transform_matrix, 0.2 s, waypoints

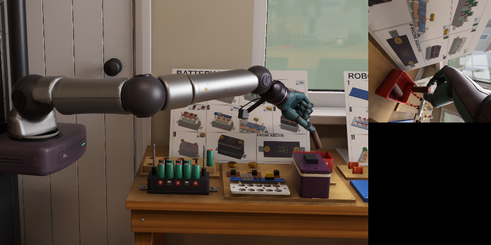R 778 253 118, 76 -1 -65, 1 100 0, 5, tips 15 33 124, 16 60 125, 7 45 63, -10 43 56, -22 42 51. Base. Camera 734 -1326 475, -20 96 -22, 98 20 1
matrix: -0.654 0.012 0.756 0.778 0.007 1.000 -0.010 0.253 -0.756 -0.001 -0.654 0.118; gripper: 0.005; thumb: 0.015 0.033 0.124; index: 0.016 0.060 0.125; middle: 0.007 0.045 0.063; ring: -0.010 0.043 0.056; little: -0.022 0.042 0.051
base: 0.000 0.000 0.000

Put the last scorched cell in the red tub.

matrix: -0.643 0.004 0.766 0.783 0.000 1.000 -0.005 0.257 -0.766 -0.003 -0.643 0.112; gripper: 0.000; thumb: 0.016 0.045 0.120; index: 0.018 0.049 0.121
